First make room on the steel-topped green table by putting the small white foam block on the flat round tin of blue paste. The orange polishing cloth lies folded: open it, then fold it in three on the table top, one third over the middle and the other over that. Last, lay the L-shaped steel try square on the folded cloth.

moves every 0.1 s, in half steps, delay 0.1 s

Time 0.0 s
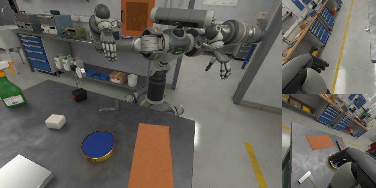C532 R471547417500600500540500409081t513490603i518589604m503590605r489590602l476588586e439554492 L601558408500600500460500591081t513510603i518411604m503410605r489410602l476412586e667518456

hold
R499494502e503458537 L499490502e498524493
R498480506498500499500e506396579 L497474503498500499500e492556488
R499468507e506368582 L499464504e484570491
R500472503e505378555 L500474503e478574494
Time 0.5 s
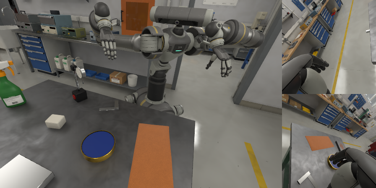C532 R471543417500600500540499409081t513490603i518589604m503590605r489590602l476588586e440543500 L600554408500600499460501591081t513510603i518411604m503410605r489410602l476412586e666523454

R501490493502500501500e506412529 L501500496502500501500e476584488
R504502490e508456512 L504512493e484564488
Re505488504 L504506495e494526492
hold
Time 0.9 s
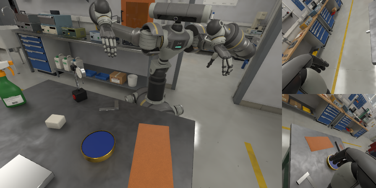C532 R472541416500600501541501409081t513490603i518589604m503590605r489590602l476588586e441523508 L601553408500600500459500591081t513510603i518411604m503410605r489410602l476412586e662539453

hold
R496504480499508502500t500501500i500499500m500499500r500499500l500499500e492506482
R494508458499516502500t500504501i500496501m500495500r500496500l500497502e485508463
R491510440497524503500t500506502i500497501m500498500r500495500e484490452
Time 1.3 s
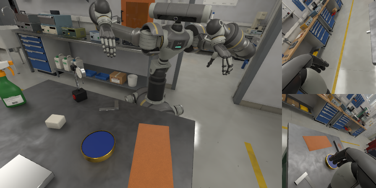C532 R471542414499600500537500407081t513490603i518588605m503589605r489589602l476587586e441524507 L601553408500600500460500591081t513510603i518411604m503410605r489410602l476412586e662539452

R489510427496532505500t500518503i500490502m500493500e487470444
R490512420496534505500t500501500i500499500m500498500r500499500
R490514417496534505500
R490514417498536506500i500504499
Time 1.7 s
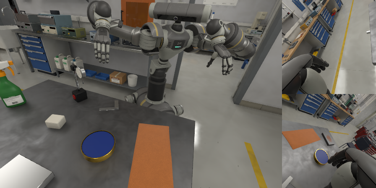C532 R468544397496600498514499401071t513500606i518582606m503584605r490585602l476585588e438519494 L601553408500600500460500591081t513510603i518411604m503410605r489410602l476412586e662539453

R487512420496536507500
R486514424496534507500
R485516429498534506500
R483516435499534507500e502508425
